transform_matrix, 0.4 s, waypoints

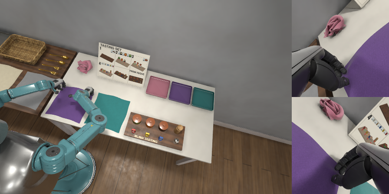R 579 -129 835, 0 0 -100, 100 -9 0, 12, tips 15 35 124, 21 62 125, 4 61 125. L 595 107 835, 0 0 -100, -100 10 0, 10, tips 15 -35 125, 21 -60 126, 4 -61 125. Base. Camera 36 -581 2051, 46 0 -89, 18 -98 10
right matrix: 0.094 0.996 0.002 0.579 0.996 -0.094 0.001 -0.129 0.001 0.002 -1.000 0.835; gripper: 0.012; thumb: 0.015 0.035 0.124; index: 0.021 0.062 0.125; middle: 0.004 0.061 0.125
left matrix: -0.097 -0.995 0.001 0.595 -0.995 0.097 0.000 0.107 0.000 -0.001 -1.000 0.835; gripper: 0.010; thumb: 0.015 -0.035 0.125; index: 0.021 -0.060 0.126; middle: 0.004 -0.061 0.125
base: 0.000 0.000 0.000

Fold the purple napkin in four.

right matrix: 0.095 0.995 -0.002 0.577 0.995 -0.095 0.001 -0.129 0.001 -0.002 -1.000 0.833; gripper: 0.000; thumb: 0.015 0.041 0.124; index: 0.021 0.054 0.126; middle: 0.004 0.052 0.125
left matrix: -0.096 -0.995 -0.004 0.592 -0.995 0.096 0.001 0.108 -0.001 0.004 -1.000 0.833; gripper: 0.000; thumb: 0.015 -0.044 0.125; index: 0.021 -0.051 0.126; middle: 0.004 -0.053 0.125
